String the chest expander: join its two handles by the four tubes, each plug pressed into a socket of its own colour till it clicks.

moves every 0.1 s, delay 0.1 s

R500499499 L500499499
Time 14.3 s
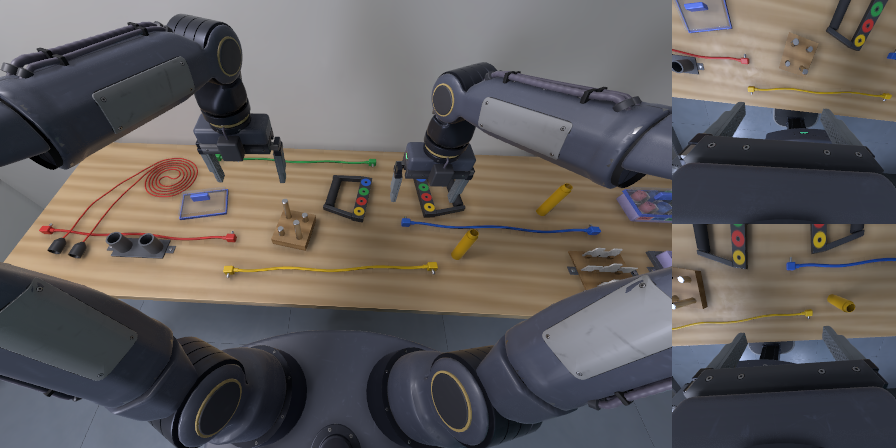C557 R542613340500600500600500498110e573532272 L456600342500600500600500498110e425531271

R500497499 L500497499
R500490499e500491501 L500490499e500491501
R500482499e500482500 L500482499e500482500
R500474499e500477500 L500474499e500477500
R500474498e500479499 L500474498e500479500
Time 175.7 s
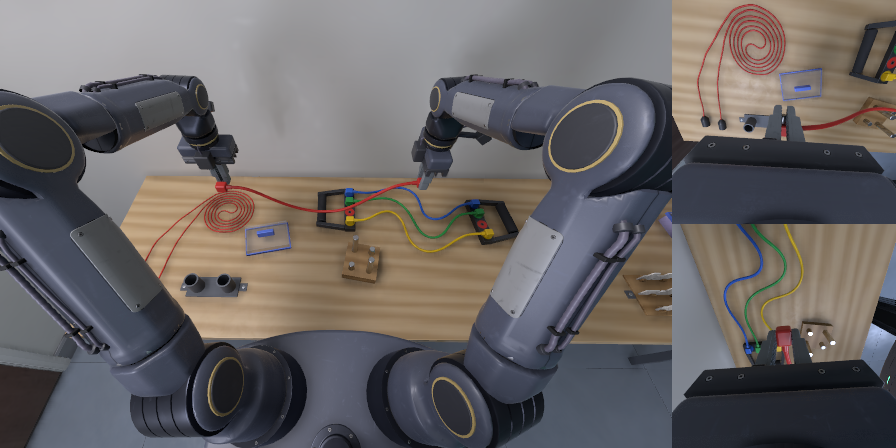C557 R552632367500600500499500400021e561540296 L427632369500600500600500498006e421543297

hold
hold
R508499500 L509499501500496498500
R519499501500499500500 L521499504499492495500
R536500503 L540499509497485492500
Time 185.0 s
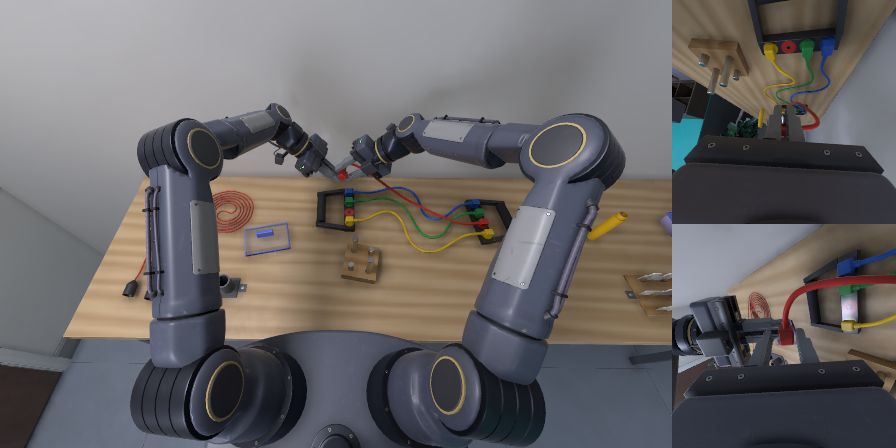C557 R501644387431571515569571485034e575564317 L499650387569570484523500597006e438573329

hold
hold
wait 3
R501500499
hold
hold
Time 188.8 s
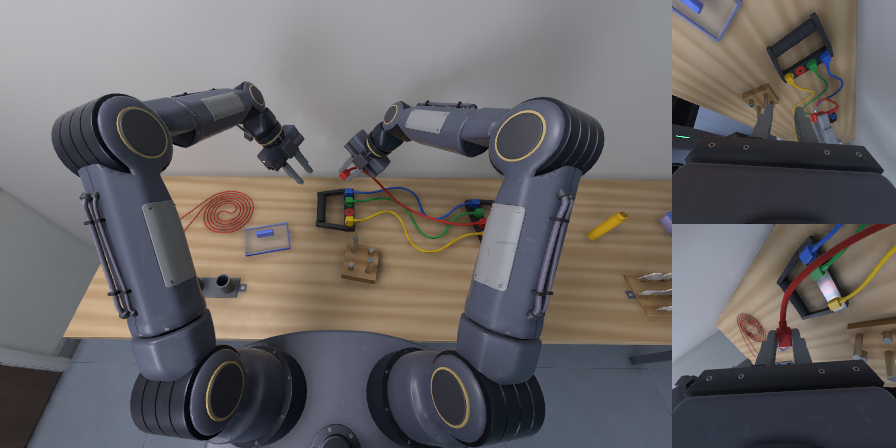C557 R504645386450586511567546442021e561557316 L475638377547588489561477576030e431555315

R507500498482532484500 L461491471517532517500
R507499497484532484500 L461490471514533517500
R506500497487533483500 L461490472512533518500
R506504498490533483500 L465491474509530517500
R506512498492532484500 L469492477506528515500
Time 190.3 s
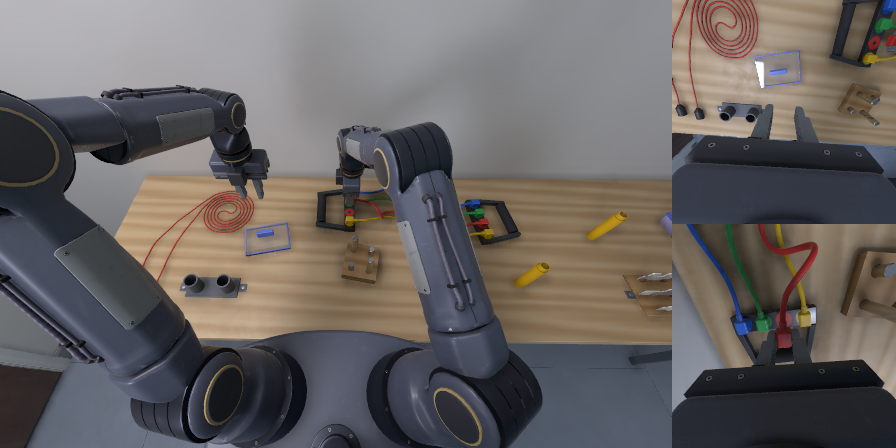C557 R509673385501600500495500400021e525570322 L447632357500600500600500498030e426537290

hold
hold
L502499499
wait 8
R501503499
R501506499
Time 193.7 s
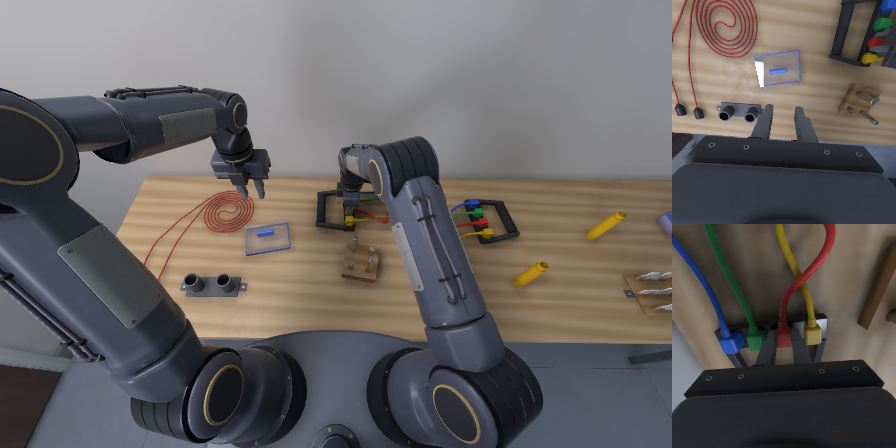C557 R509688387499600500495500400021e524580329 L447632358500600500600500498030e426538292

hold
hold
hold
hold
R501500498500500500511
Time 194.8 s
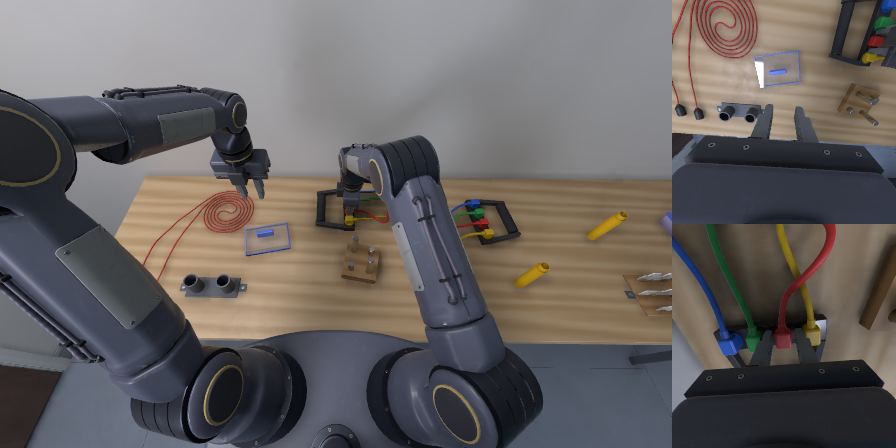C557 R509688386499600500495500400032e524579327 L447632357500600500600500498030e426537290

R500482499
R501467499
R501453498
R504443496500496500500
R510438492500489500500
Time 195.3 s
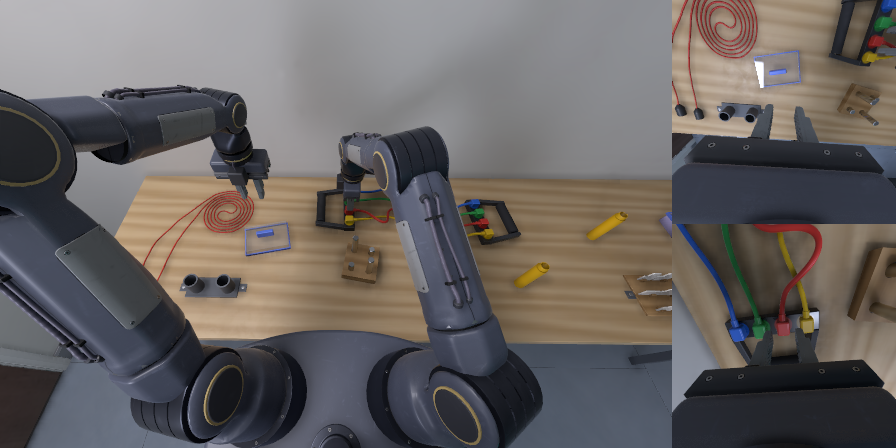C557 R509676386499600501495500400032e525571323 L447632357500600500600500498030e426537290

R520437486500481500500
R528437479500471499500
R534440474500464499500
R536449473499461499500
R539459473499460499500
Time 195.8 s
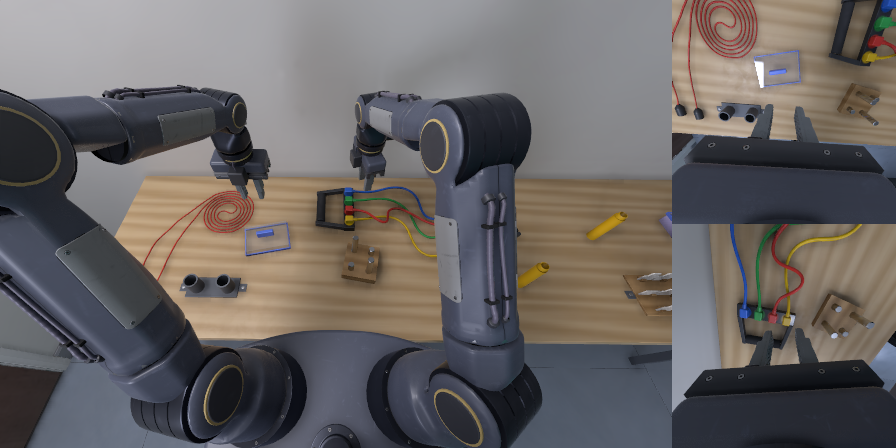C557 R518647380499600501527501404032e538550310 L447632357500600500600500498030e426537290

R538476473499460500500
R537490473500461500500
R537497473500461500500
R536499472500461499500
R534499474500463499500
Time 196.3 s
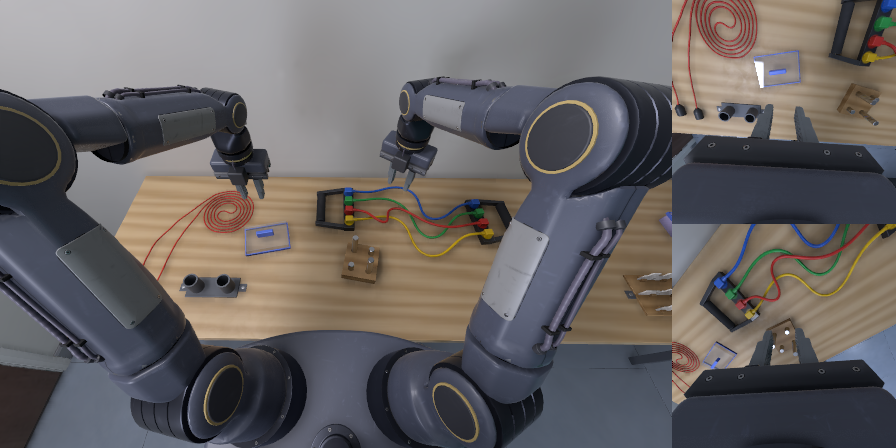C557 R537632366499600501584501445032e556539296 L447632357500600500600500498030e426538290

R529499478500468499500
R520500485499478500500
R511500491499487500500
hold
hold
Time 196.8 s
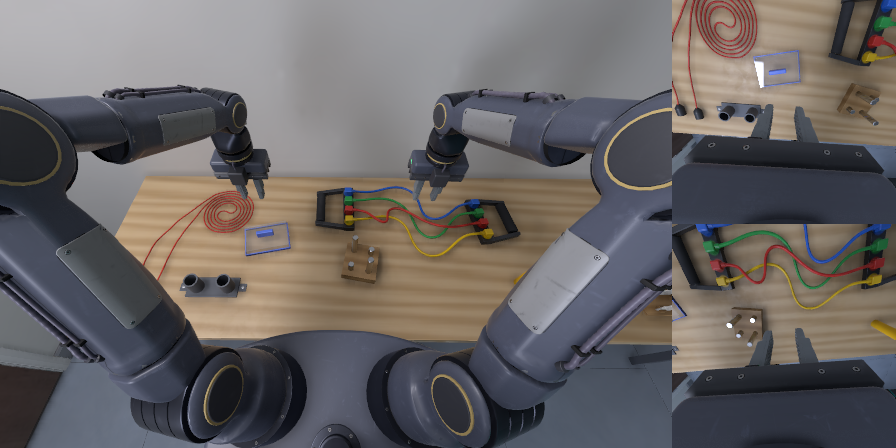C557 R551632355500600500600500497032e566536288 L447632357500600500600500498030e426538290

hold
hold
hold
hold
hold
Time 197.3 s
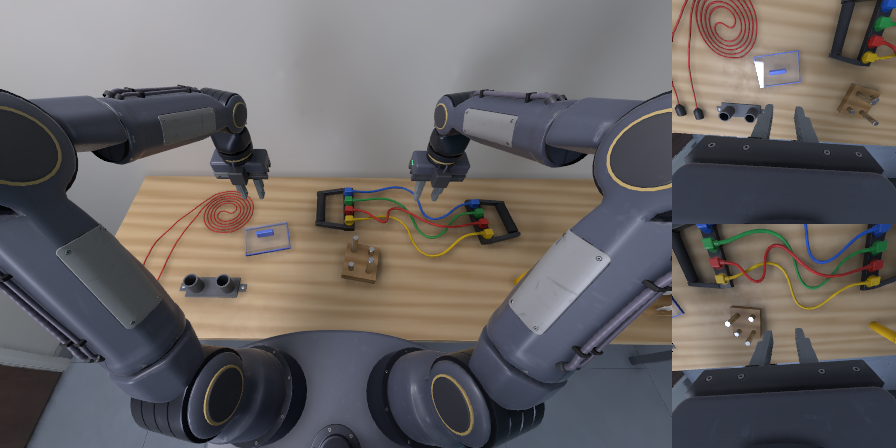C557 R551632355500600500600500498032e566536288 L447632357500600500600500498030e426538290

hold
hold
hold
hold
hold
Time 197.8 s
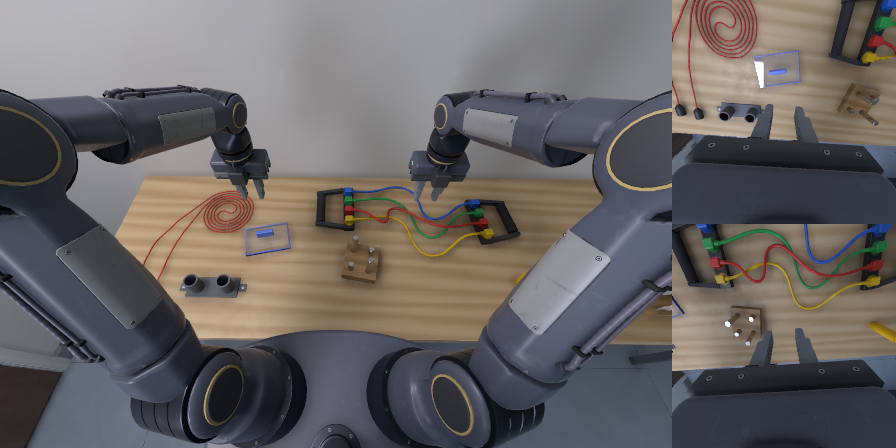C557 R551632355500600500600500498032e566536288 L447632357500600500600500498030e426538290

done
